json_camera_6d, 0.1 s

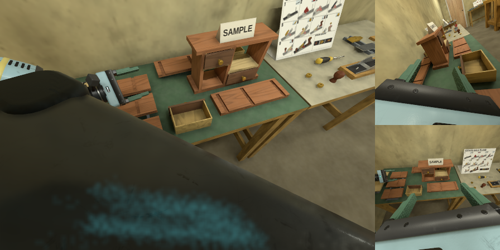R 313 -79 102, -18 -46 87, 92 -38 -1, 110. L -166 -152 513, 84 -39 38, 36 92 15, 78. Base. Head 28 58. Camera 535, 0 -53 -85
{"right": {"position": [0.313, -0.079, 0.102], "rotation": [-0.341, -0.801, -0.492, 0.923, -0.385, -0.013], "gripper": 0.110}, "left": {"position": [-0.166, -0.152, 0.513], "rotation": [0.410, -0.008, -0.912, 0.358, 0.921, 0.153], "gripper": 0.078}, "base": [0.000, 0.000, 0.000], "head": [0.489, 1.013]}

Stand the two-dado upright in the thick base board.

{"right": {"position": [0.313, -0.079, 0.102], "rotation": [-0.341, -0.801, -0.492, 0.923, -0.385, -0.014], "gripper": 0.110}, "left": {"position": [-0.206, -0.115, 0.509], "rotation": [0.440, 0.180, -0.880, 0.247, 0.918, 0.311], "gripper": 0.075}, "base": [0.000, 0.000, 0.000], "head": [0.492, 1.012]}
